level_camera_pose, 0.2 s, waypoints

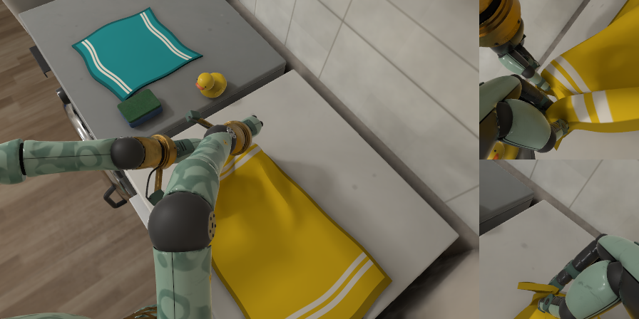R 41 634 367, -12 97 21, 79 -3 61, 0, tips 12 24 104, 15 34 102, 5 38 53. L -52 640 303, 11 99 13, -85 16 -51, 0, tips 14 -46 99, 14 -56 105, 5 -38 53. Camera 710, 5 90 44, 100 -6 0
R510658342488597521579497561000t500500500i500500500m500500500 L487660326511599513415516449000t500500500i500500500m500500500

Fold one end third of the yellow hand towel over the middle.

R510658341488597521579497561000t506534484i507473478 L487660325511598514415516449000t504481488i505532483m500500499
